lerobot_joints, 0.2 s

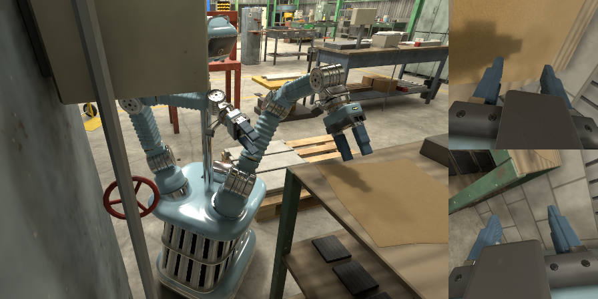R joints -37 23 63 106 -82 45 6, 171 295 935, 43 83 -37, 45 16 88, 67. L joints 12 -36 -14 87 -37 74 99, 182 584 979, 44 51 -74, 48 56 67, 55. Torso joints 247. Camera 860 537 1311, -78 -39 -48, -45 89 -1
{"right_j1.pos": -37.4, "right_j2.pos": 23.1, "right_j3.pos": 63.2, "right_j4.pos": 106.2, "right_j5.pos": -82.2, "right_j6.pos": 45.5, "right_j7.pos": 6.1, "right_grip.pos": 72, "left_j1.pos": 11.5, "left_j2.pos": -36.0, "left_j3.pos": -13.9, "left_j4.pos": 87.0, "left_j5.pos": -36.8, "left_j6.pos": 74.3, "left_j7.pos": 99.1, "left_grip.pos": 58, "t1.pos": 247.4}

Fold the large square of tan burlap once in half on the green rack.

{"right_j1.pos": -40.7, "right_j2.pos": 27.5, "right_j3.pos": 62.5, "right_j4.pos": 105.7, "right_j5.pos": -87.8, "right_j6.pos": 41.7, "right_j7.pos": 0.9, "right_grip.pos": 72, "left_j1.pos": 10.1, "left_j2.pos": -37.4, "left_j3.pos": -17.7, "left_j4.pos": 89.3, "left_j5.pos": -37.6, "left_j6.pos": 72.1, "left_j7.pos": 97.6, "left_grip.pos": 58, "t1.pos": 247.6}
